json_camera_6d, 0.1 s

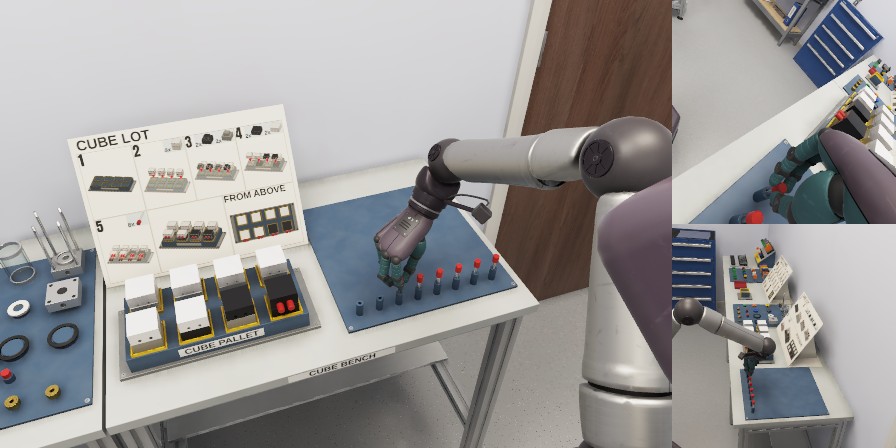R 121 103 998, 3 75 66, -79 42 -45, 3, tips 15 38 124, 24 55 125, 6 57 125, -10 40 59, -21 40 54. Base. Camera 1602, -2 -76 -65
{"arm": {"position": [0.121, 0.103, 0.998], "rotation": [0.615, 0.506, -0.605, -0.788, 0.419, -0.451], "gripper": 0.003, "thumb": [0.015, 0.038, 0.124], "index": [0.024, 0.055, 0.125], "middle": [0.006, 0.057, 0.125], "ring": [-0.010, 0.040, 0.059], "little": [-0.021, 0.040, 0.054]}, "base": [0.000, 0.000, 0.000]}

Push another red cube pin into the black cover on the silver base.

{"arm": {"position": [0.121, 0.097, 0.993], "rotation": [0.615, 0.506, -0.605, -0.788, 0.419, -0.451], "gripper": 0.000, "thumb": [0.016, 0.047, 0.121], "index": [0.023, 0.050, 0.124], "middle": [0.006, 0.052, 0.123], "ring": [-0.010, 0.041, 0.057], "little": [-0.021, 0.040, 0.052]}, "base": [0.000, 0.000, 0.000]}
